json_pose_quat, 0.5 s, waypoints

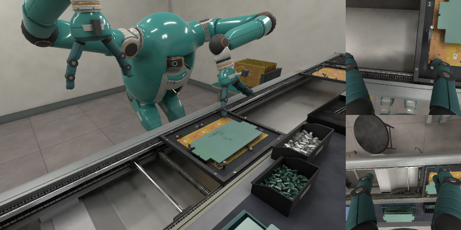R 407 -480 342, 0 0 -100, 0 100 0, 126, tips 0 -75 146, 12 74 147, -12 74 147. L 516 -30 155, 38 8 -92, 3 -100 -8, 126, tips 0 75 145, 12 -103 129, -12 -103 129. Camera 912 -644 484, -70 54 -46, 63 78 -3
{"right": {"position": [0.407, -0.480, 0.342], "rotation": [0.001, 0.000, 1.000, -0.001], "gripper": 0.126, "thumb": [0.000, -0.075, 0.146], "index": [0.012, 0.074, 0.147], "middle": [-0.012, 0.074, 0.147]}, "left": {"position": [0.516, -0.030, 0.155], "rotation": [0.041, -0.981, -0.008, -0.192], "gripper": 0.126, "thumb": [0.000, 0.075, 0.145], "index": [0.012, -0.103, 0.129], "middle": [-0.012, -0.103, 0.129]}}

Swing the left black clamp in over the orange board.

{"right": {"position": [0.407, -0.480, 0.341], "rotation": [0.000, 0.000, 1.000, 0.000]}, "left": {"position": [0.514, -0.031, 0.154], "rotation": [0.043, -0.981, -0.008, -0.189], "thumb": [0.000, 0.074, 0.145], "index": [0.012, -0.105, 0.127], "middle": [-0.012, -0.105, 0.126]}}
